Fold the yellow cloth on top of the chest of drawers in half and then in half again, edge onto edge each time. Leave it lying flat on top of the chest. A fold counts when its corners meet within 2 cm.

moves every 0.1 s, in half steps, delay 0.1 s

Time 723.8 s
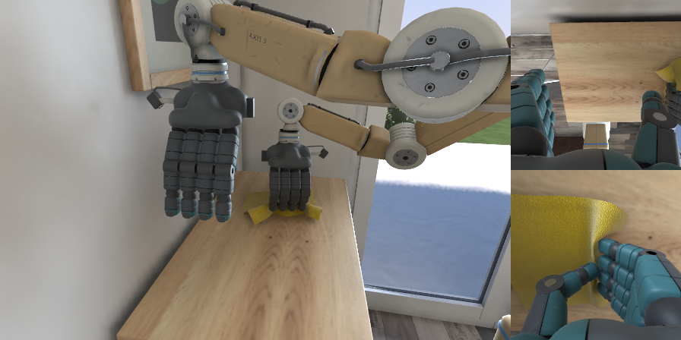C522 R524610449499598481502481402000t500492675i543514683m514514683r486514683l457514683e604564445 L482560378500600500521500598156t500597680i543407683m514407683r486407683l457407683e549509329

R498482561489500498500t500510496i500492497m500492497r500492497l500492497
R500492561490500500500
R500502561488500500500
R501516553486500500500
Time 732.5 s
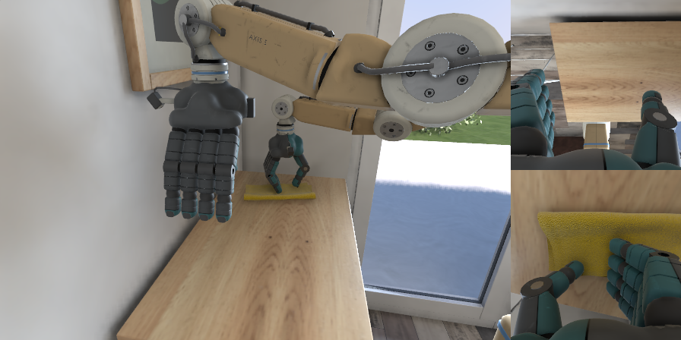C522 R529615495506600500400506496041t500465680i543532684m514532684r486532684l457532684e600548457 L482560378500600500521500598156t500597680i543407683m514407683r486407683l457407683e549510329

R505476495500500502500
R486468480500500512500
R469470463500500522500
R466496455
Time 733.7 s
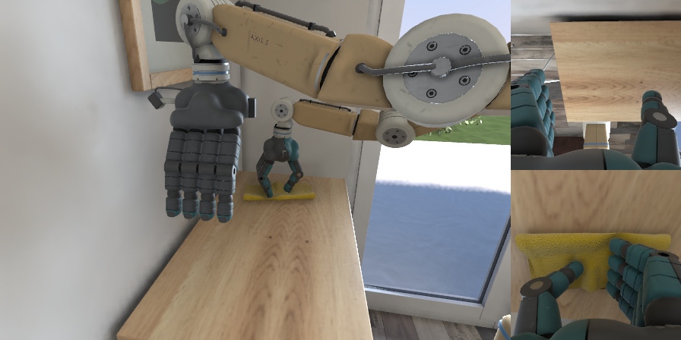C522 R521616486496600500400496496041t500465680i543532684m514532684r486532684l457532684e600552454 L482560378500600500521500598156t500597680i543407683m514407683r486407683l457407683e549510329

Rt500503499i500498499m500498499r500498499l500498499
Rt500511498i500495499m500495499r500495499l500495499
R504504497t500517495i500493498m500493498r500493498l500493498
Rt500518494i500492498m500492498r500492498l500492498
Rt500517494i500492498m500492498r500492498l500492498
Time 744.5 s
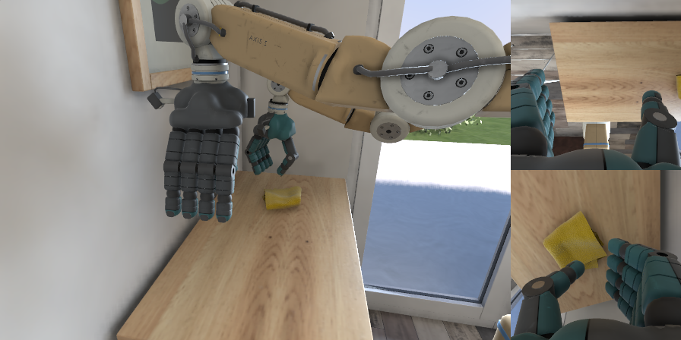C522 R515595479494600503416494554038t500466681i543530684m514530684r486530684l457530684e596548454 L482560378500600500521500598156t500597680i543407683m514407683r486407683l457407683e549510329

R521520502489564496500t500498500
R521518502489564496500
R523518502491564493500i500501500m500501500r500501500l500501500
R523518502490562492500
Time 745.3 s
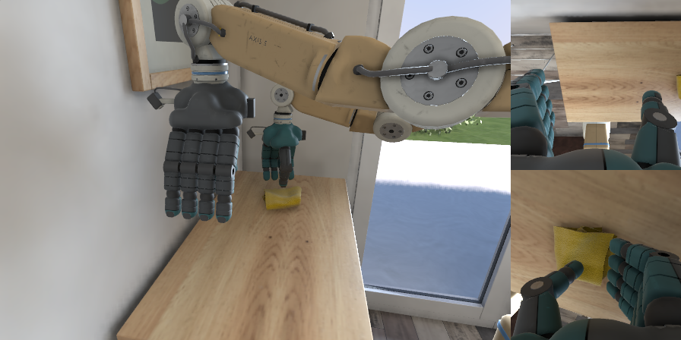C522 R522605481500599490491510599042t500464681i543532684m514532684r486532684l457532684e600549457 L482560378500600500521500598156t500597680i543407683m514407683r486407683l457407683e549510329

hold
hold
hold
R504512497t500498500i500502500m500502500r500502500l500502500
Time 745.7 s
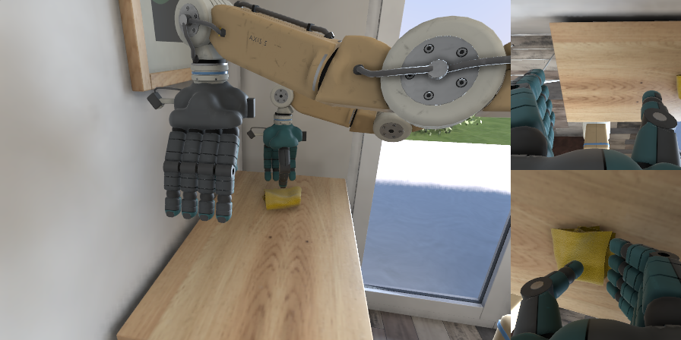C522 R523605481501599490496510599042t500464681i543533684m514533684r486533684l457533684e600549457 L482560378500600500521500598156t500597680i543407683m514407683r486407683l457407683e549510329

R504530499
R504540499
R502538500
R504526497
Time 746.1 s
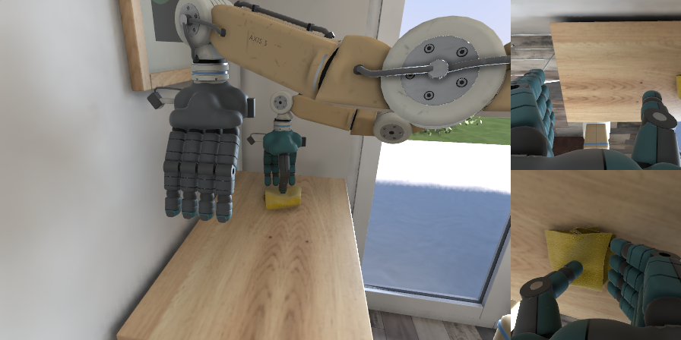C522 R523611481501599489496511599045t500463681i543534684m514534684r486534684l457534684e599550455 L482560378500600500521500598156t500597680i543407683m514407683r486407683l457407683e549510329

R503512495500502502500
hold
R506502497t500499500
Rm500501499r500501499
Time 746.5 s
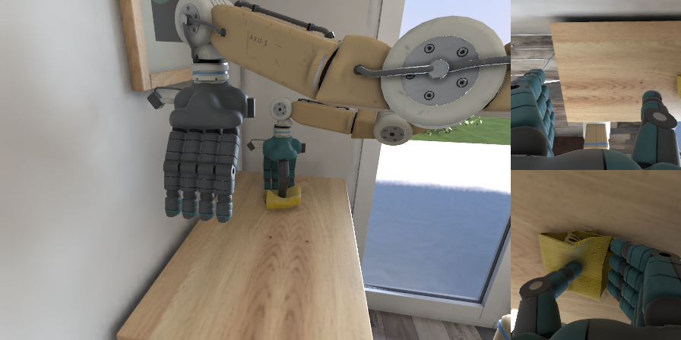C522 R523615481500599489496511599046t500463681i543534684m514534684r486534684l457534684e599551455 L482560378500600500521500598156t500597680i543407683m514407683r486407683l457407683e549510329

hold
R503500495t500502500i500498500m500498500r500498500l500498500
R505500493498500500500t500506499i500497500m500497500r500497500l500497500
Rt500512497i500495499m500495499r500495499l500495499
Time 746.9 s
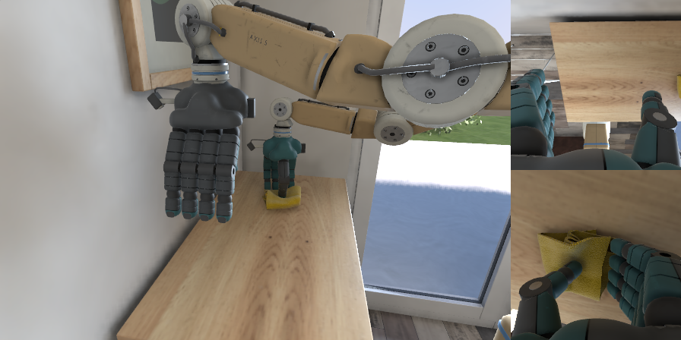C522 R523615482500599489496511599046t500462681i543534683m514534683r486534683l457534683e599551455 L482560378500600500521500598156t500597680i543407683m514407683r486407683l457407683e549510329

R505500491t500520494i500492498m500492498r500492498l500492498
R504500489502500500500t500522493i500490498m500490498r500490498l500490498
R504498487504500499500t500518494i500491498m500491498r500491498l500491498
R506496489506500501500t500513496i500492499m500492499r500492499l500492499
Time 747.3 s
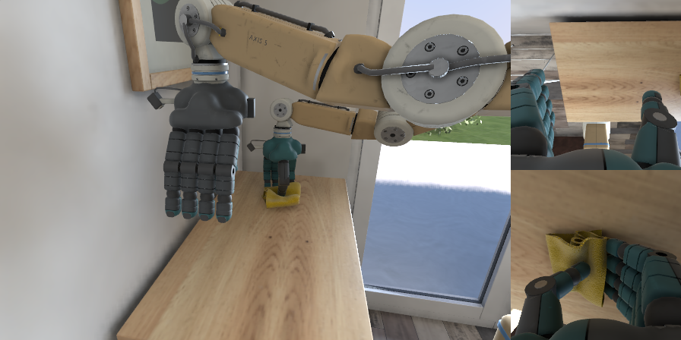C522 R523616480500599489496511599019t500479676i543525682m514525682r486525682l457525682e600551454 L482560378500600500521500598156t500597680i543407683m514407683r486407683l457407683e549510329

R506494489506500501500t500510497i500493499m500493499r500493499l500493499
R506494489
R504494489504502499500t500509498i500494499m500494499r500494499l500494499
R504496489506502499500
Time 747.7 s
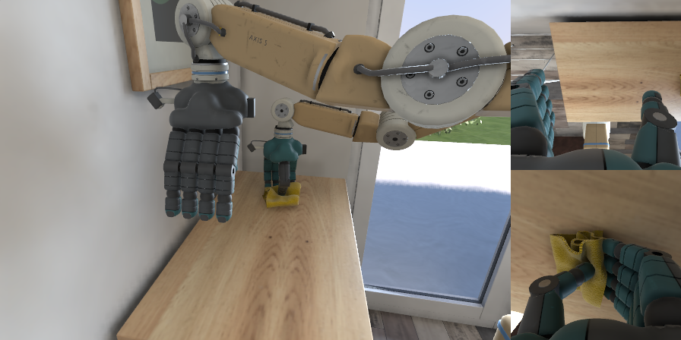C522 R523615479500600493496507600009t500485675i543520681m514520681r486520681l457520681e601554453 L482560378500600500521500598156t500597680i543407683m514407683r486407683l457407683e549510329

R504496487506500501500
R504496489t500510497i500494499m500494499r500494499l500494499
R503496491502500500500
Rt500510496i500493498m500493498r500493498l500493498
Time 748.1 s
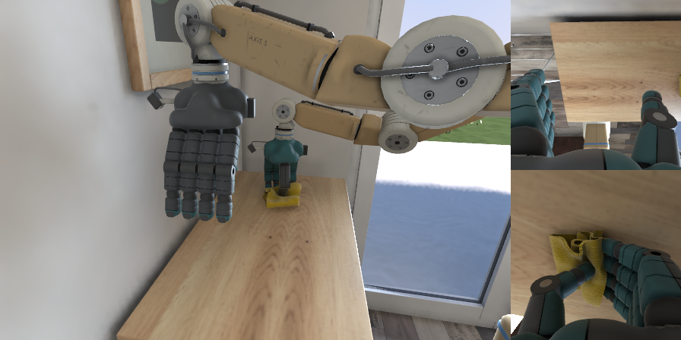C522 R523615477499600496496504600008t500485676i543519682m514519682r486519682l457519682e602556452 L482560378500600500521500598156t500597680i543407683m514407683r486407683l457407683e549510329

Rt500511496
Ri500493498m500493498r500493498l500493498
hold
R503496495
Rt500512496i500493498m500493498r500493498
Rl500493498
hold
Ri500492498m500492498r500492498l500492498
Rt500513495
hold
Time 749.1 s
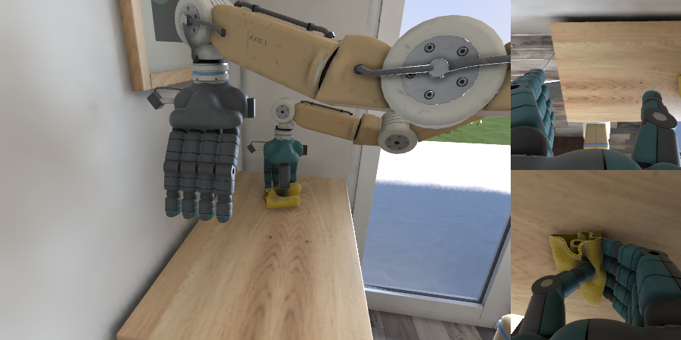C522 R523615477500600496496504600006t500485677i543517683m514517683r486517683l457517683e602556452 L482560378500600500521500598156t500597680i543407683m514407683r486407683l457407683e549510329

R504496497i500492497m500492497r500492497l500492497
R505488495502500500500
R505478493504500501500
R504460489506500501500
R505442483507500503500
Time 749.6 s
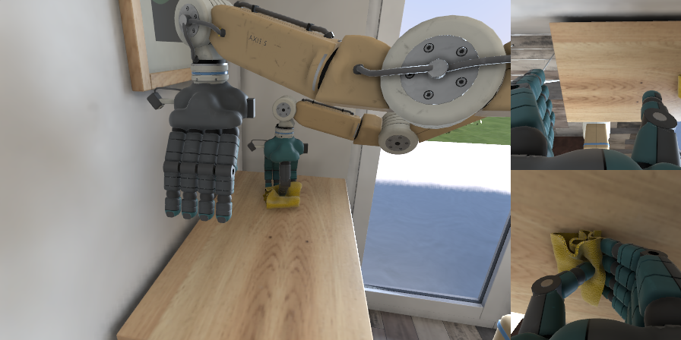C522 R523612476500600498496502600006t500485677i543517683m514517683r486517683l457517683e602556452 L482560378500600500521500598156t500597680i543407683m514407683r486407683l457407683e549510329

R503436473507500505500
R506440462505500507500
R506450452503500508500
R508462450501502508500
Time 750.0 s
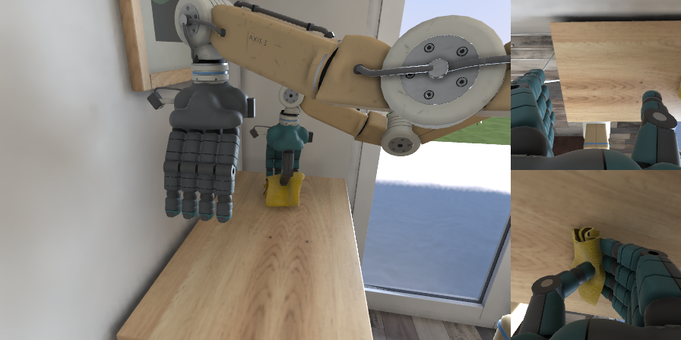C522 R523600470495600503496496600006t500485677i543517683m514517683r486517683l457517683e604558452 L482560378500600500521500598156t500597680i543407683m514407683r486407683l457407683e549510329

R505478459501502506500
R503490473
R502494486
R503496493
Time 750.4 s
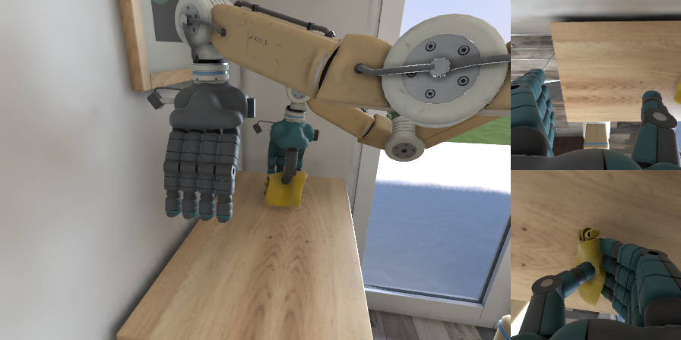C522 R524596463491599504497495600006t500485677i543517683m514517683r486517683l457517683e606561450 L482560378500600500521500598156t500597680i543407683m514407683r486407683l457407683e549510329

hold
hold
hold
hold
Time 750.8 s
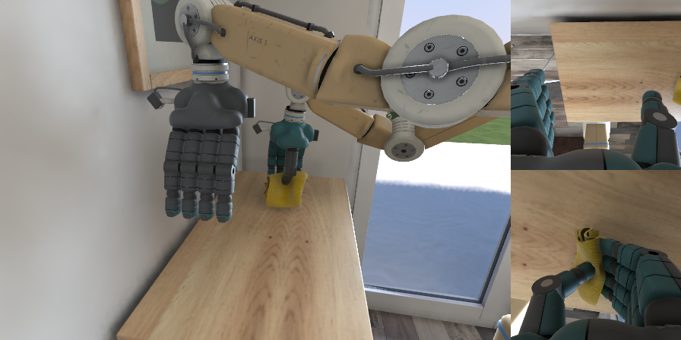C522 R524596463491600504497496600006t500485677i543517683m514517683r486517683l457517683e606561450 L482560378500600500521500598156t500597680i543407683m514407683r486407683l457407683e549510329

hold
hold
R501496508
R501498520500500500500
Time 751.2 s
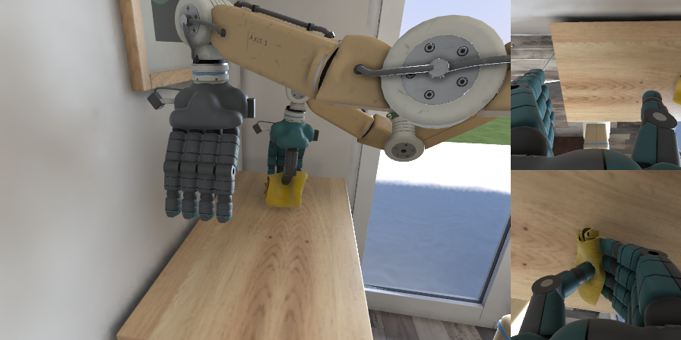C522 R524596463491600504497496600006t500485677i543517683m514517683r486517683l457517683e606561450 L482560378500600500521500598156t500597680i543407683m514407683r486407683l457407683e549510329

R500508536497500496500
R498520549497500492500
R496536547496500490500
R498548537499500492500
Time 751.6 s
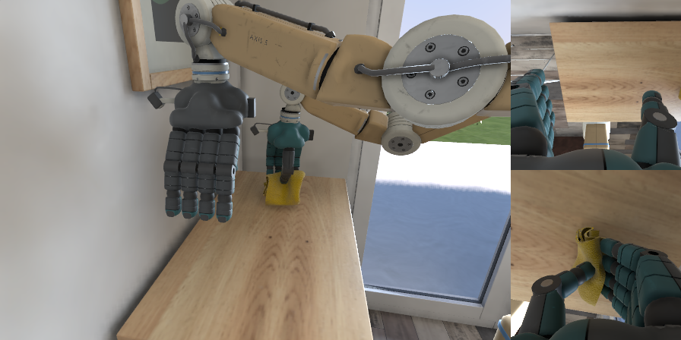C522 R523600472496600502497498600006t500485677i543517683m514517683r486517683l457517683e605558453 L482560378500600500521500598156t500597680i543407683m514407683r486407683l457407683e549510329

R502554524497500494500
R504554511495500497500
R503538504496500501500
R502522500496500503500
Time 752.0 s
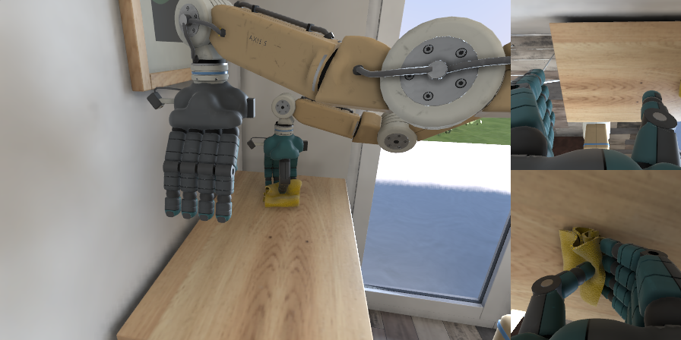C522 R523613477500600497496503600006t500485677i543517683m514517683r486517683l457517683e602555452 L482560378500600500521500598156t500597680i543407683m514407683r486407683l457407683e549510329

R502508502496500501500t500508497i500496498m500496498r500495498l500496498
R503502508t500498501i500501500m500501500r500501500l500501500
R503500508498500500500t500486504i500509501m500509501r500509501l500509501
R503502508496500501500t500490504i500504501m500504501r500504501l500504501
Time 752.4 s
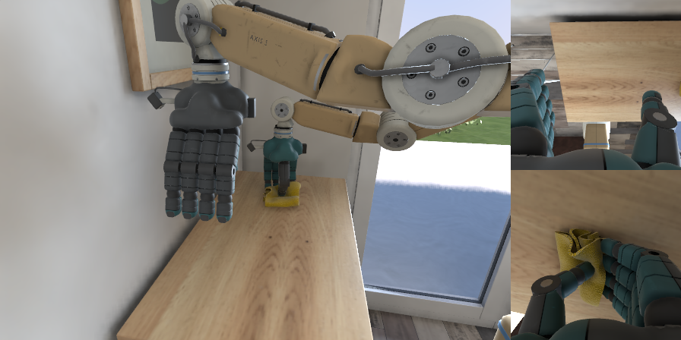C522 R523614479500600495496505600010t500483678i543519683m514519683r486519683l457519683e601554453 L482560378500600500521500598156t500597680i543407683m514407683r486407683l457407683e549510329

R503502506t500484503i500507500m500509500r500509500l500507500
R505500503498502500500t500489502i500502500m500502500r500502500l500502500
R504502501496500501500t500484502i500506500m500506500r500507500l500506500
R504502501496500501500t500482501i500507500m500507500r500507500l500507500
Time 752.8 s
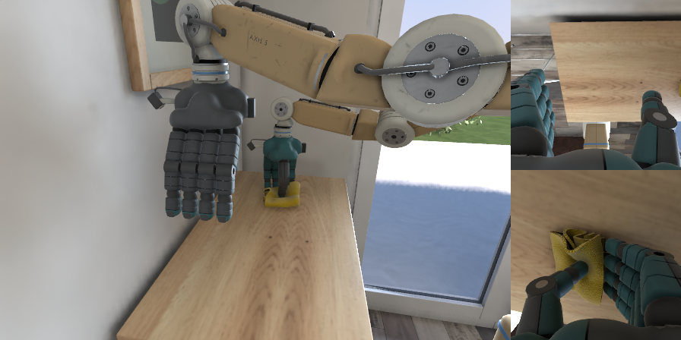C522 R523615481500600492496508600028t500472680i543526684m514526684r486526684l457526684e600552454 L482560378500600500521500598156t500597680i543407683m514407683r486407683l457407683e549510329

R504498499t500483501
R506494497498500500500t500486500
R506484499
R505472503t500495500
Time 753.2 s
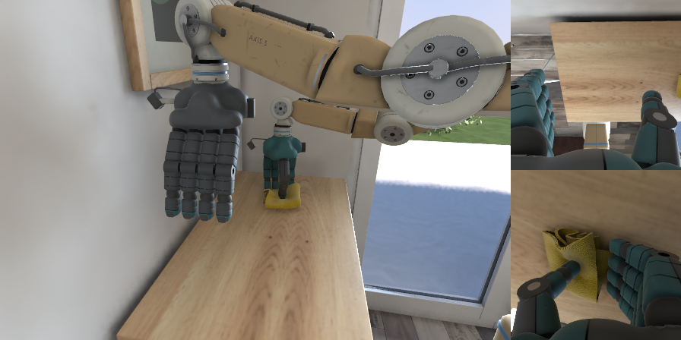C522 R523614482500599489496511599049t500458681i543532684m514532684r486532684l457532684e600551455 L482560378500600500521500598156t500597680i543407683m514407683r486407683l457407683e549510329

R503466506t500498500
R503468506t500505500
R504478501t500508500
Rt500508500
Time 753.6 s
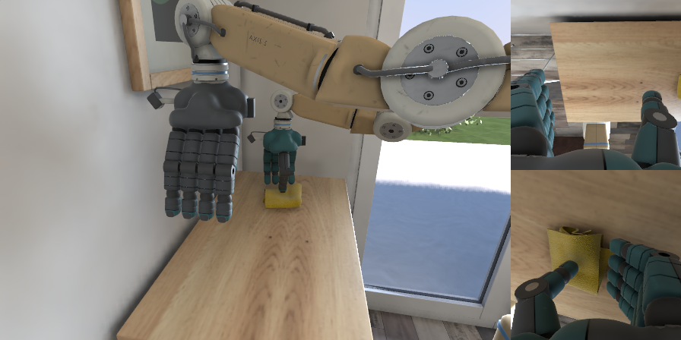C522 R523609483500599489496511599051t500455681i543533684m514533684r486533684l457533684e600549457 L482560378500600500521500598156t500597680i543407683m514407683r486407683l457407683e549510329

Rt500506500
hold
R503498495t500503500i500497500m500497500r500497500l500497500
R503506493500502498500t500506500i500496500m500496500r500496500l500496500
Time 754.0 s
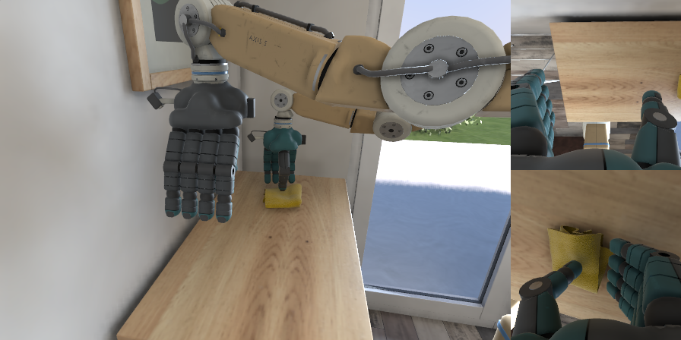C522 R523609484500599489496511599044t500463681i543533684m514533684r486533684l457533684e600548457 L482560378500600500521500598156t500597680i543407683m514407683r486407683l457407683e549510329

R503516491498502498500t500502500i500499500m500499500r500499500l500499500
R503524491498500498500t500507498i500498499m500498499r500498499l500498499
R503526493t500503500i500498500m500498500r500498500l500498500
R503516495500500500500t500505499
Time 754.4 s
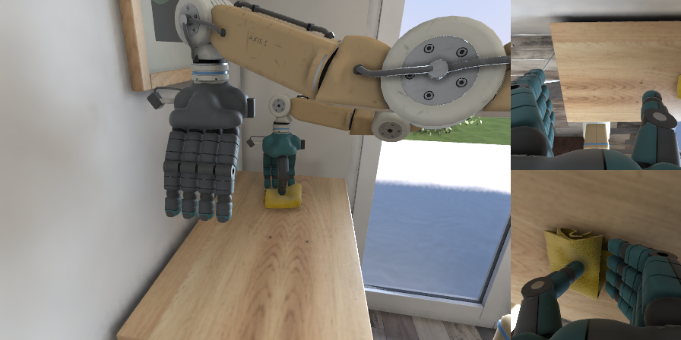C522 R522614483501599488496512599037t500467680i543529683m514529683r486529683l457529683e598548455 L482560378500600500521500598156t500597680i543407683m514407683r486407683l457407683e549510329

R506508497t500510497i500496499m500496499r500496499l500496499
R506504497t500513497i500494499m500494499r500494499l500494499
Rt500509498i500496499m500496499r500496499l500496499
Rt500504500
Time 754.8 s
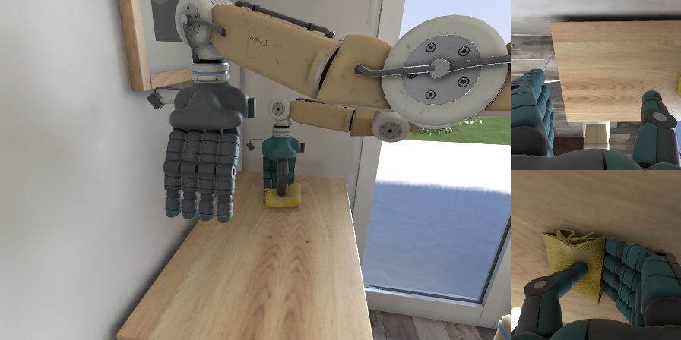C522 R523615482501599487496513599025t500474678i543525683m514525683r486525683l457525683e597548455 L482560378500600500521500598156t500597680i543407683m514407683r486407683l457407683e549510329

Ri500499500m500499500r500499500l500499500
hold
R505500495t500503500i500499500m500499500r500499500l500499500
R505500493t500505499i500498500m500498500r500498500l500498500
R504500489504500501500t500512496i500495499m500495499r500495499l500495499
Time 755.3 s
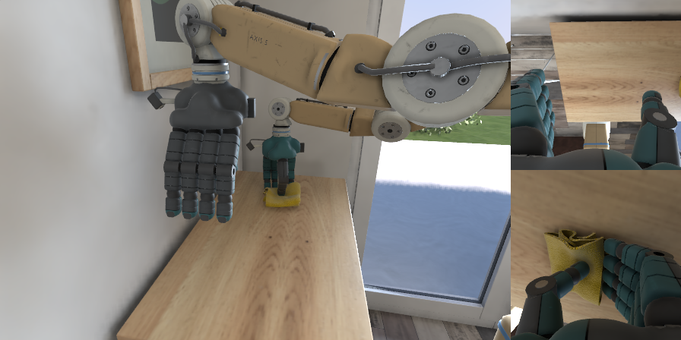C522 R522615482501599487496513599022t500476678i543523683m514523683r486523683l457523683e597548455 L482560378500600500521500598156t500597680i543407683m514407683r486407683l457407683e549510329

R506498489506500501500t500516494i500492498m500492498r500492498l500492498
R506498489508502501500t500515494i500493498m500493498r500493498l500493498
R504498489508502501500t500513496i500494499m500494499r500494499l500494499
R504498489508500499500i500495499m500495499r500495499l500495499
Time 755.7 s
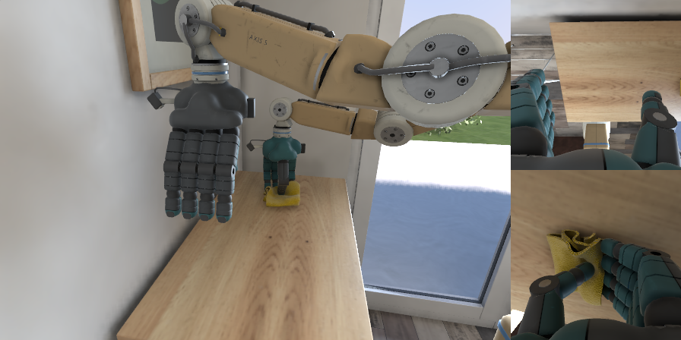C522 R522615481501600490496510599008t500484675i543518681m514518681r486518681l457518681e599551454 L482560378500600500521500598156t500597680i543407683m514407683r486407683l457407683e549510329

R504498489506500499500t500510497i500495499m500495499r500495499l500495499
R505496491504500501500t500510497i500494499m500494499r500494499l500494499
hold
R505498493502500500500t500511496i500493498m500493498r500493498l500493498
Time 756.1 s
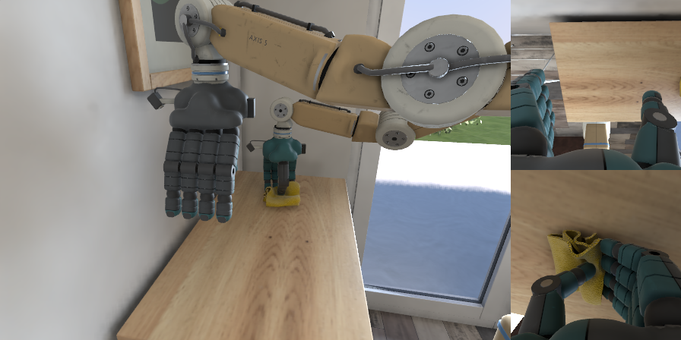C522 R522615480500600495496505600005t500486676i543517682m514517682r486517682l457517682e600553453 L482560378500600500521500598156t500597680i543407683m514407683r486407683l457407683e549510329

Ri500493498m500493498r500493498l500493498
Ri500493498m500493498r500493498l500493498
hold
Rt500512496i500493498m500493498r500493498l500493498
hold
R505498495t500513495
R505490495502500500500i500492498m500492498r500492498l500492498
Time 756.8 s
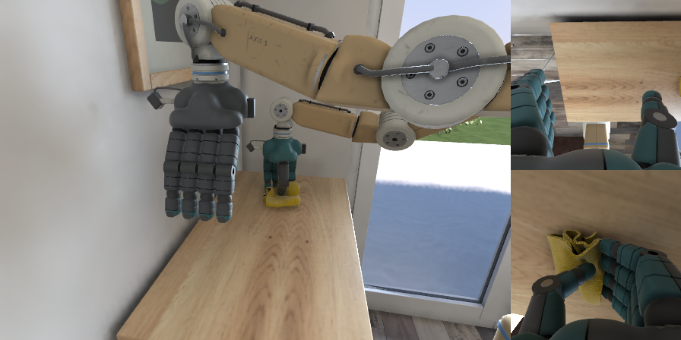C522 R522615479501600496497504600004t500486677i543516683m514516683r486516683l457516683e600554453 L482560378500600500521500598156t500597680i543407683m514407683r486407683l457407683e549510329

R505480493504500499500r500492497
R504462487506500501500i500492497m500492497l500492497
R505444481509500503500t500514494i500492497m500492497r500492497l500492497
R505436473509500505500
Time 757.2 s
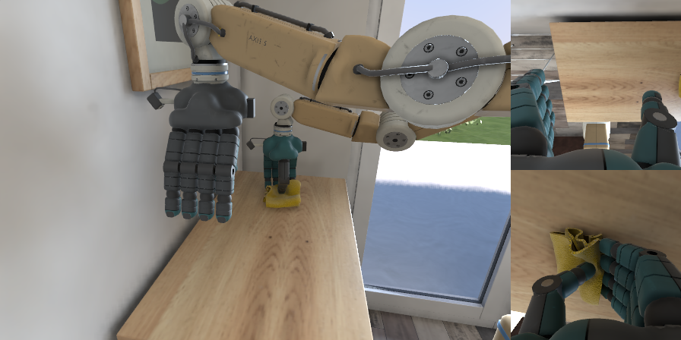C522 R523611478500600498496502600004t500486677i543516683m514516683r486516683l457516683e601555453 L482560378500600500521500598156t500597680i543407683m514407683r486407683l457407683e549510329

R506440462509500507500
R506450452509500507500
R505464448507502507500
R505478457505502505500
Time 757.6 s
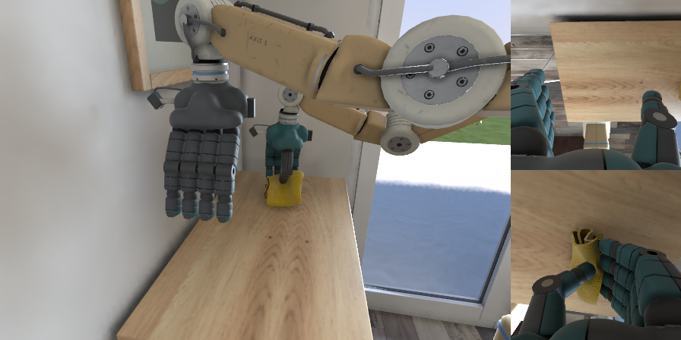C522 R523599471495600506497494600004t500486677i543516683m514516683r486516683l457516683e604558452 L482560378500600500521500598156t500597680i543407683m514407683r486407683l457407683e549510329

R503488471
hold
hold
R504496497
